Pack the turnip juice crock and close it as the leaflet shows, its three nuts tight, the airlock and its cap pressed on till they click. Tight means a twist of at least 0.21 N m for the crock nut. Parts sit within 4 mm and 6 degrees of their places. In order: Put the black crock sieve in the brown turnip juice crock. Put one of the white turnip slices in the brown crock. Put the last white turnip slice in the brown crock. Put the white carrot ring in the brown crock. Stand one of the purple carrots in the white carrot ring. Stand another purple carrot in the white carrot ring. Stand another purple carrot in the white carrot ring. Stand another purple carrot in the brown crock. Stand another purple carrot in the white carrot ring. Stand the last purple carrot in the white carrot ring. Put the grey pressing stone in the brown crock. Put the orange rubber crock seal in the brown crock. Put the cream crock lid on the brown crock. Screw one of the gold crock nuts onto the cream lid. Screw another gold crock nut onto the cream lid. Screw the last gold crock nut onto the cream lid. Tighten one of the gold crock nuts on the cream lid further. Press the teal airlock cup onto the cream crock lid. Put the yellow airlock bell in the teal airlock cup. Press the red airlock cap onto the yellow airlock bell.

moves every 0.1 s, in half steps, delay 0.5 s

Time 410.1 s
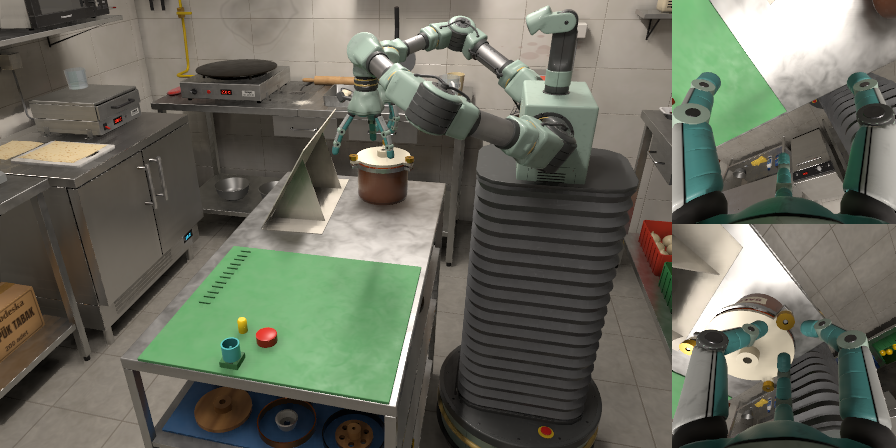C527 R540639700501600500600499504044t500470647i526515647m474515647e604568727 L517615587500600500527500596142t500582647i571459647m429459647e550574527

L518508538503528503500t500495500i496502500m504502500
L523510550505538504500t500497500i496502500m504502500
L526512560506546505500t500497500i496502500m504502500
L529512563508548506500t500497500i496502500m504502500
L529512563508550506500t500497500i496502500m504502500
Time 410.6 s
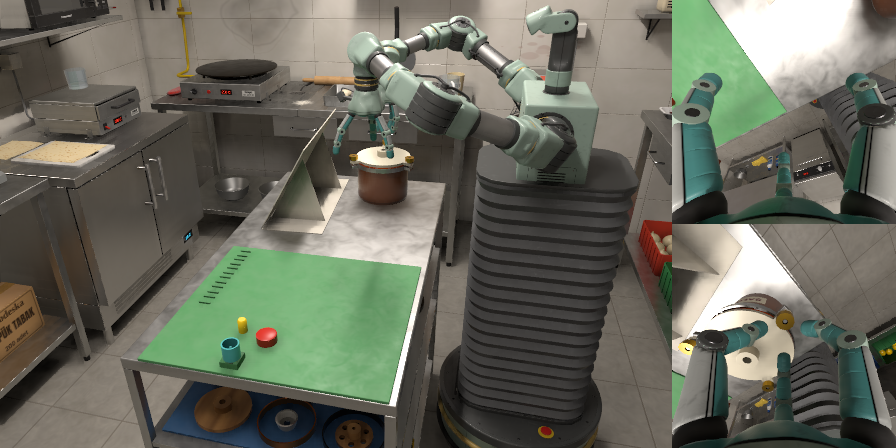C527 R540638700501600501600499504044t500470647i526515647m474515647e604568727 L518615587500600501529499596142t500579647i568461647m432461647e550574527

L530512564506550508500t500497500i496502500m504502500
L530512564505550507500t500497500i497502500m503502500
L530512564504548508500t500497500i497502500m503502500
L530514564504548508500t500497500i496502500m504502500
